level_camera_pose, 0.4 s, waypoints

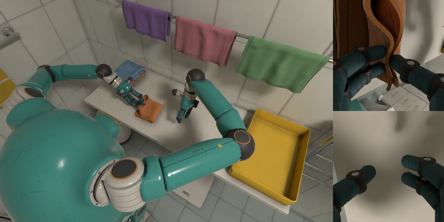R 58 730 520, -18 98 -9, 52 17 84, 30, tips 0 -24 146, 12 23 147, -12 23 147. L -145 738 615, 68 68 -28, 62 -74 -27, 2, tips 0 10 143, 12 -10 145, -12 -9 145. Base. Camera 1667, -2 79 61, 100 2 0
R515682380482598491552517584030t500500500i500500500m500500500 L464685404568568472562426473002t500500500i500500500m500500500 B500500500

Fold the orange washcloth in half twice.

L465683403567569472563428472000t500493497i500505498m500506498
